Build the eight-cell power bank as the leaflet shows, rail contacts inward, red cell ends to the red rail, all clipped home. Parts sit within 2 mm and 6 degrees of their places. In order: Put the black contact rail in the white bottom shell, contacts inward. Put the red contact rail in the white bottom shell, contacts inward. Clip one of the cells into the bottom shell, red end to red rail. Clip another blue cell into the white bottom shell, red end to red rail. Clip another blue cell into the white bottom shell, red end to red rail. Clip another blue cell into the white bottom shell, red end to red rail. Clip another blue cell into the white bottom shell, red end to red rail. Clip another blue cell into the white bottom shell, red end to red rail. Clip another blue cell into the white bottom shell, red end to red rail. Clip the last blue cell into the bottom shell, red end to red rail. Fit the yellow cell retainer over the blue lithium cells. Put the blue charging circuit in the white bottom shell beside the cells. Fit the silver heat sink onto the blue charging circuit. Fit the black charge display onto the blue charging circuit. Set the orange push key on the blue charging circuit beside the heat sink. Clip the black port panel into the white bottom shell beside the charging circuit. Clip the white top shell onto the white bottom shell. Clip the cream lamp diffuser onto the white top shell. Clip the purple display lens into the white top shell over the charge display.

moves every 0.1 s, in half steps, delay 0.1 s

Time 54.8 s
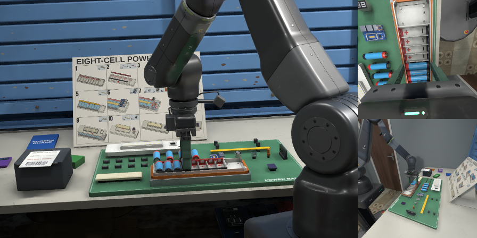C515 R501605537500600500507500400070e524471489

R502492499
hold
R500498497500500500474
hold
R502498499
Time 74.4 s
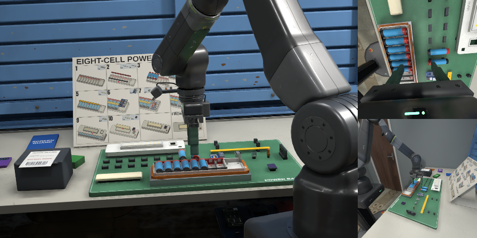C515 R505602554500600499493501600073e527473495

R466516574
R481526545
R492532516
R500520503
hold
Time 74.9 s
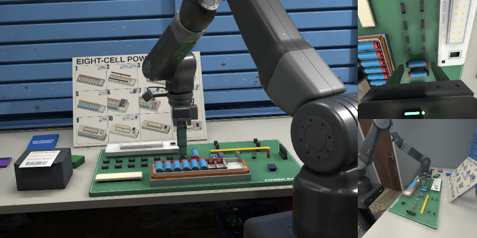C515 R498608567500600500493500600073e522483506

hold
R500498497
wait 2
R502504499
R502508499
R502512499
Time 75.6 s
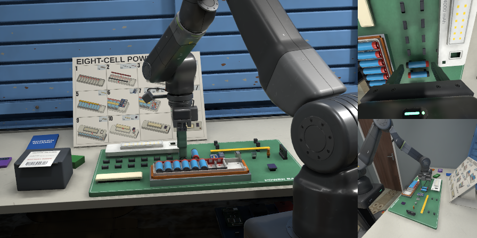C515 R498609567500600500493500600073e521484507

R502512499
hold
R502502499
R502500499500500500478
hold
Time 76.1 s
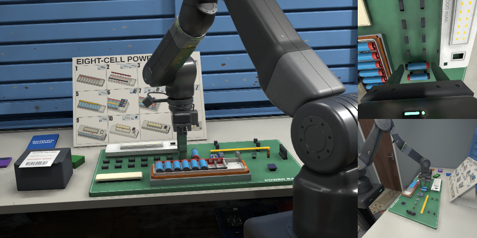C515 R498611567500600500493500600073e521485507

hold
hold
hold
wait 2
R504482495
R509466488
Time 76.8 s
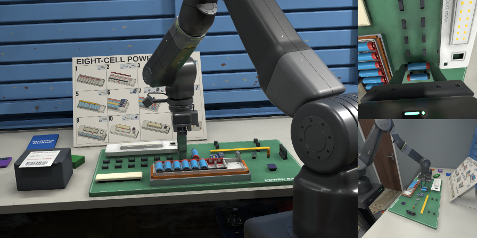C515 R499610567500600500493500600064e521484507

R521458469
R537460447
R548470428
R554486419
R554496422
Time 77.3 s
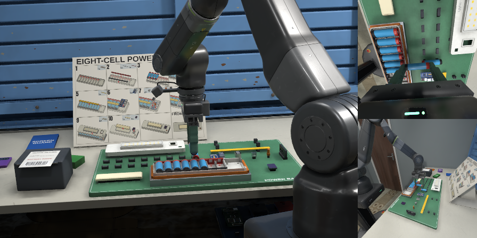C515 R507602554499600500493500600064e527475498

R550500427
R538502444
R525504463
R513502480
R505500494
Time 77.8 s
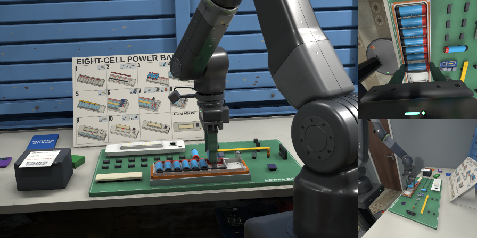C515 R517603539500600500493500600064e533468489

hold
hold
R502500499
R502504499
R502510499
